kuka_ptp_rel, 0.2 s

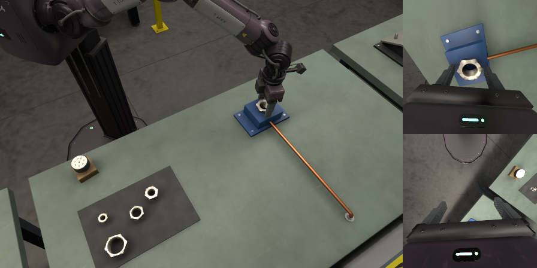R joints 147 8 -103 94 -84 56 172, 375 24 1197, 0 0 -100, 0 100 0, 110. L joints 15 122 -114 69 11 51 25, -45 779 919, 0 0 -100, 87 49 0, 68. Torso joints 700. Base. Camera 598 789 1642, -52 -20 -83, -35 94 0

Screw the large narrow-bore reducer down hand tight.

R: PTP_REL {A1 0.00, A2 -0.05, A3 -0.02, A4 -0.05, A5 0.00, A6 0.01, A7 -0.01}
L: PTP_REL {A1 4.45, A2 0.95, A3 1.54, A4 -0.07, A5 -9.33, A6 0.49, A7 14.92}
